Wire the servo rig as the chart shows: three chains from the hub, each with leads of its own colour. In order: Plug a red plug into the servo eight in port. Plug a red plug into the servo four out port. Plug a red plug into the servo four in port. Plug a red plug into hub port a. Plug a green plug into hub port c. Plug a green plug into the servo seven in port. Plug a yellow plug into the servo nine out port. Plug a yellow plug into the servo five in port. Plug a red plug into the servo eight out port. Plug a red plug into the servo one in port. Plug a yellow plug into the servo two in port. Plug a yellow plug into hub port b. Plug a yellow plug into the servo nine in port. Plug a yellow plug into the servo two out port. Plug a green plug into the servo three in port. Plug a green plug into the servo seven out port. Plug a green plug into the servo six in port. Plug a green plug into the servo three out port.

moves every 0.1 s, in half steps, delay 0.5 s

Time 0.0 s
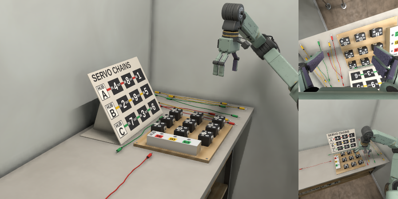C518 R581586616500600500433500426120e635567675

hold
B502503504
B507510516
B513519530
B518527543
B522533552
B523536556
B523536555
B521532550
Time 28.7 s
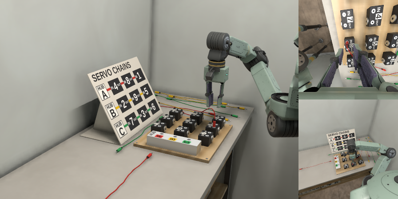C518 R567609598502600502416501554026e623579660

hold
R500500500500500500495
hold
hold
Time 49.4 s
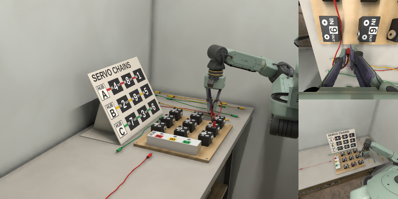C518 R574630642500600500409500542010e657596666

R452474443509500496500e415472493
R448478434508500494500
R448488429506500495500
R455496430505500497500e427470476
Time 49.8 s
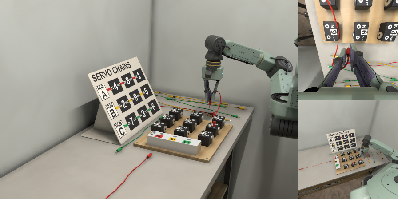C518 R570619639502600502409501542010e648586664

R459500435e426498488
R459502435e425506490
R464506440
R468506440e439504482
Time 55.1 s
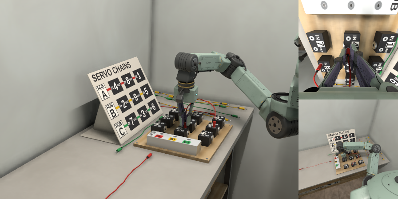C518 R539630591506599511409501542010e593585652

hold
R500500500498500501484
hold
R500500500500500500500
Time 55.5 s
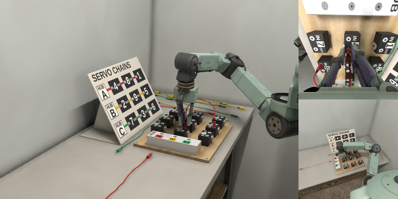C518 R539630591507599511409501542016e593585652

hold
hold
hold
hold
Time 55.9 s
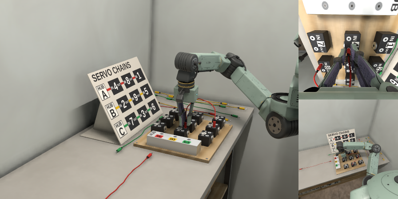C518 R539630591506599510409501542011e593586652

hold
R500502500
R500506500
R500510500
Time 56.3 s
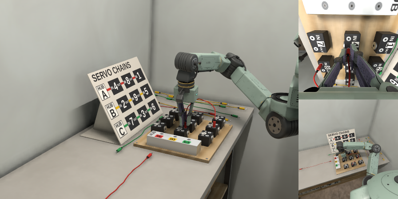C518 R539630591506599511409501542010e593586652

R500512500
R498514501
hold
hold
R500508500
R500502500500500500514
R500500500500500500512
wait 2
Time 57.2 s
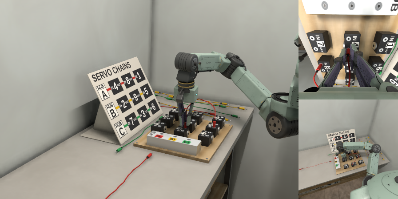C518 R539630591506599511409501542010e593586652

hold
hold
R501484502
R501466502
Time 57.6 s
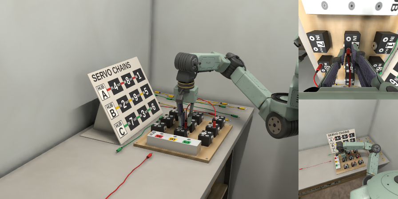C518 R539630591506599511409501542021e593585652

R500450500
R500442500
R500440500
R503442501
R503448501
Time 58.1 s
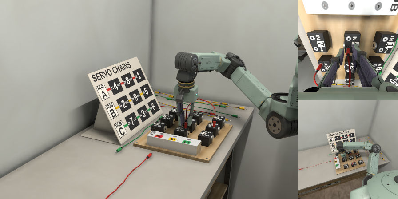C518 R539627591506599511409501542022e593584651

R501460502
R500478500
hold
hold
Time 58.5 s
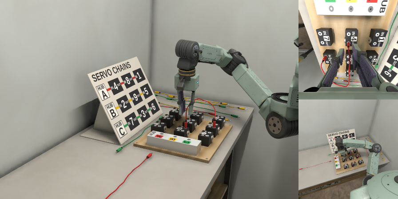C518 R539615591506599511409501542022e594579648

hold
hold
R497500497500508500500
R492500493498516501500
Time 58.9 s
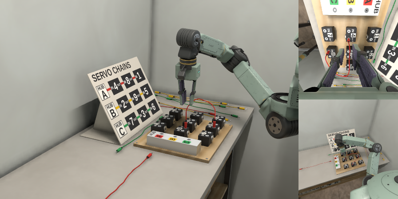C518 R540607591506599511409501542022e594577647

R491500489499518503500
R490500487499518503500
R490500487499520503500
R491500489499520503500e485508496
R491500489499520503500e477520497
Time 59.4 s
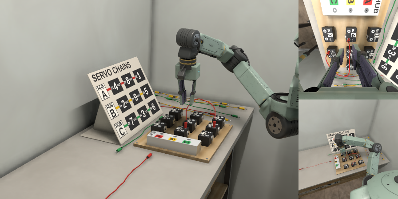C518 R539608591507599510411501545022e594576646

R490500487499520503500
R490500487499522503500
R490500487499522503500
R490502487498522501500e485508496
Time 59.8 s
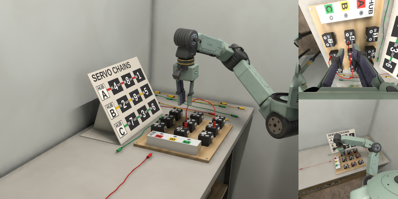C518 R537608588507599509419500558022e593575644

R490502487498524501500e476520500
R490502487499526503500
R489502485499526503500
R489502485499528503500
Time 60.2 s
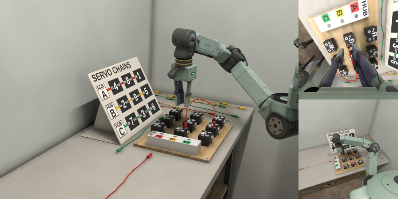C518 R535607586506600507429499570022e591575642

R486502484499528503500e489506494
R486502484498530505500e478518495
R485504483498530505500
R485502483499532503500
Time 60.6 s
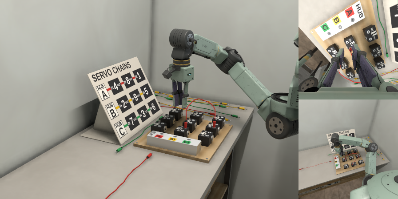C518 R533608583506600505441499581022e587577642

R487502482499532503500e487502491
R485502483497532503500e480516494
R484504483497534503500
R484504483500534504500e493496490
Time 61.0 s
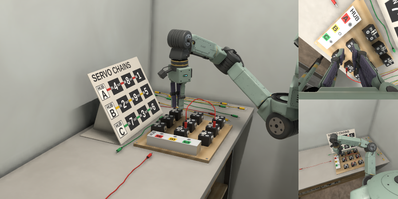C518 R530608580505600503460499592022e585578640

R485502483500536504500e485504491
R484504483499536503500e478514490
R481506482498536501500
R483508482500538500500
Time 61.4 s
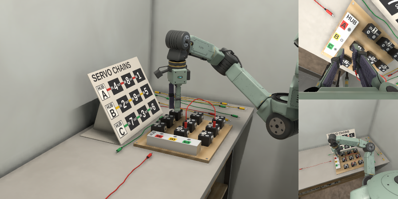C518 R527609576503600501484499599022e582579638

R485508481501538502500
R482510480501538502500e480510485
R481512478500538500500e471520485
R479514479500538500500
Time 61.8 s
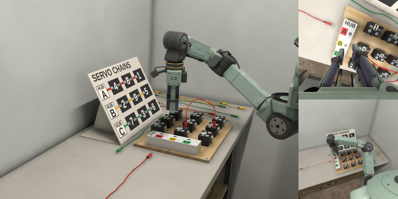C518 R523610572501600500514500599022e578580635

R482514480500538500500
R483512482498538501500e489504485
R482514484498536501500e479520488
R484514483500536500500
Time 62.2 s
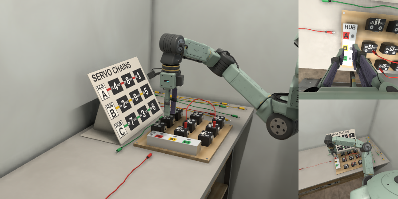C518 R519611568500600500538500592022e576579632

R483516482500536500500e486506484
R485514481501536502500
R485516483501534502500
R484516485500534500500
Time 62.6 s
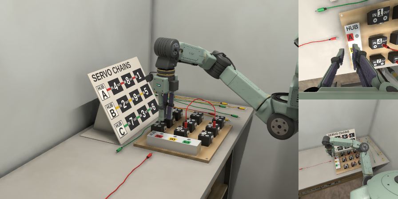C518 R515614563501600500564500577022e572580628

R484516485500532500500
R484516485500532500500e484514490
R487516486500530500500e479526492
R489518490500530500500
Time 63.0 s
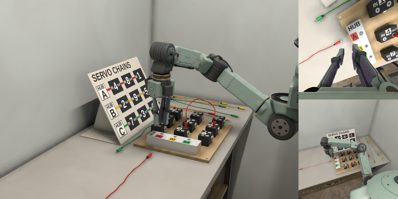C518 R511618559500600500584500554022e568582624

R491518489501530502500
R492516488501528502500
R493514490500526500500
R492514493498526501500
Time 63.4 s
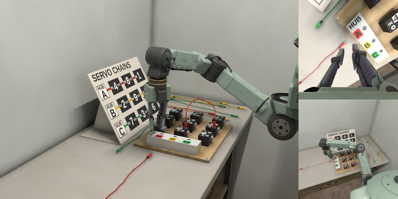C518 R508621556501600500594500535022e566583621

R495512494498524501500
R498508496500514500500
hold
hold
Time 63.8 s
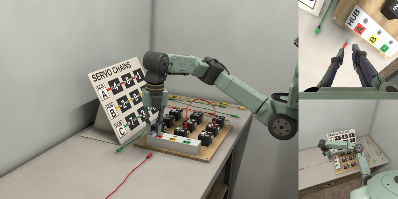C518 R506625554500600500599500513022e564585619

hold
R497506497500510500500
R495514494500520500500
R495516494500522500500
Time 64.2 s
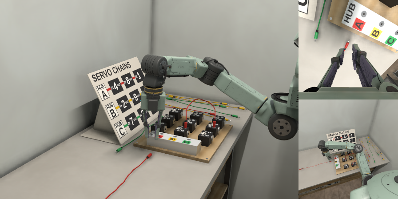C518 R505628552500600500600500497022e564585618

R496514495500520500500e495508498
R496516495500520500500
R496516495500520500500
R496516495500520500500
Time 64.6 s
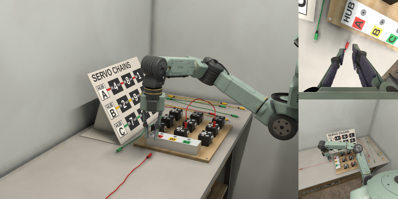C518 R504629552500600500599500490022e563585618

R497514497500518500500
R497516497500518500500
R497514495500518500500
R498508496
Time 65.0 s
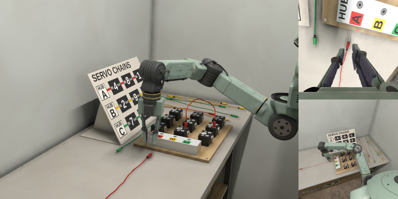C518 R503632551500600500597500474022e562586617

hold
hold
R500508500
R500518500500502500500
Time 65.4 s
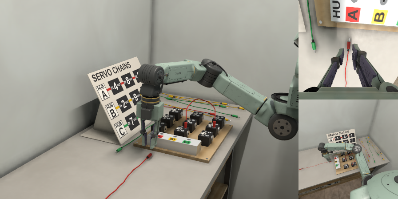C518 R502635550500600500593500462022e562586617

R500524500
R500526500
R500528500
R501526502
R501522502
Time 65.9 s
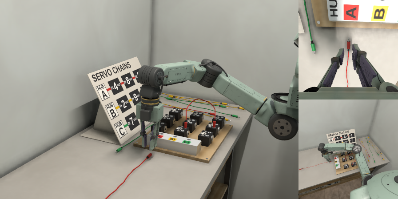C518 R502637549500600500592500460022e562587617

R501518502
R500510500
R500504500
hold
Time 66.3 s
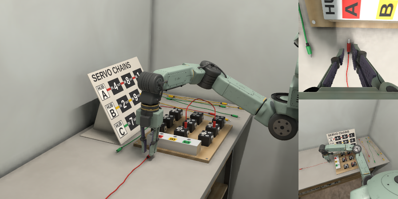C518 R502642550500600500591500459022e561589618

hold
hold
R500500500499500503486
hold
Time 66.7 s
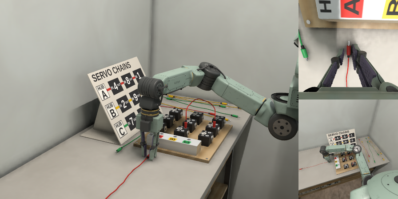C518 R502646550500600500591500459022e561590619

R500500500500500500500
R500500500
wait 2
R500500500500500500497
hold
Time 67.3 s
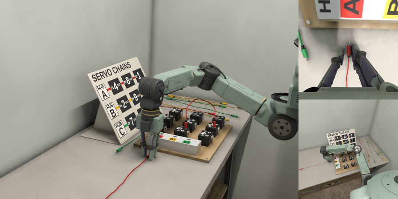C518 R502646550499600500591501459015e561590619

hold
hold
R491490504496502502500
R483480510493502503500
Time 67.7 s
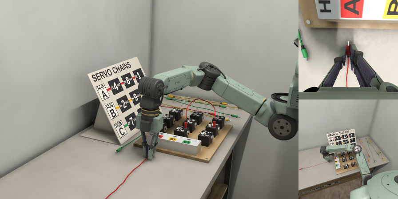C518 R502646550500600500591500459010e561590619

R475482518489502505500
R471488522487502506500
R467492533485500507500
R466496540484500508500
R466498542482500508500
R471500533484500508500
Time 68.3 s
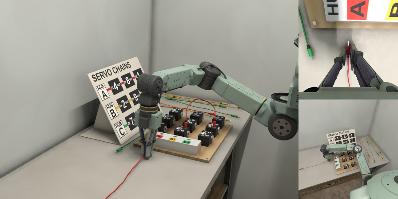C518 R500643551498600496591500458010e562590620

R479510525489500505500
R484516518493500503500
R490514511495500503500
hold
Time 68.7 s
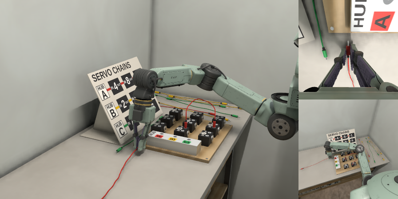C518 R493642559493599485591500457010e564593627

hold
hold
R501498502
R501498502503500501500
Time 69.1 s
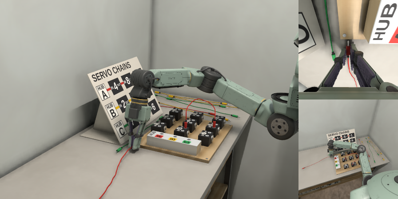C518 R488644564489597476591500458010e566598633

R503500505
R503502505
R503498505502500499500
R502494504505500496500
R502492504507500497500
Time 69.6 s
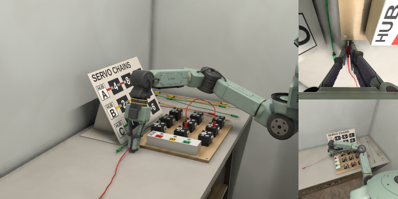C518 R488644564489597476591500458010e566598633

R503492505507500497500
R503490507509500496500
R502490510511500495500
R502490510511500495500
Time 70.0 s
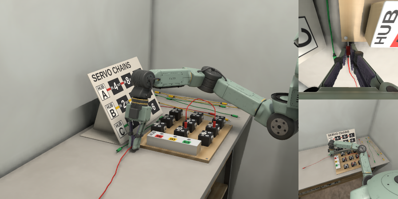C518 R489644565489597477591501458010e566597634

R503490505509500496500
R504492505509500496500
R503494507509500496500
R503494507511500495500
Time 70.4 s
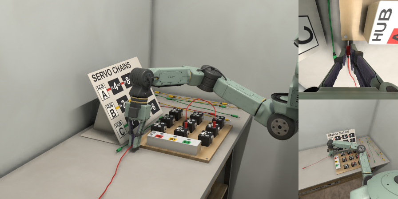C518 R489642566492598484591500458010e565594630

R504494509509500496500
R504496509509500496500
R505496511509500496500
R506498508507500497500
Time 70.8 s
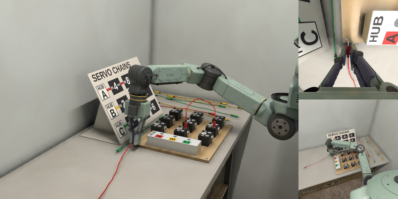C518 R490641567495599489591500458010e564593627

R503500507505500497500
hold
R501500502
hold
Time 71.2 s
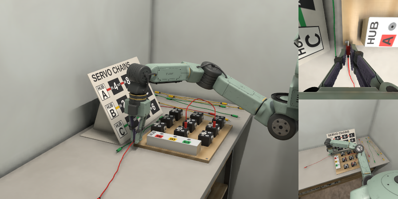C518 R490639569498600496591500458010e564591625

hold
R494500487495500503500
R488500475487500506500
R485502472482502508500e498520514
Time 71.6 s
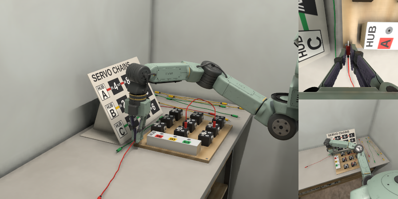C518 R491639571500600500591500458010e563590623

R486504474478502510500
R489510481476500511500
R493514490476498511500
R497518499478500510500
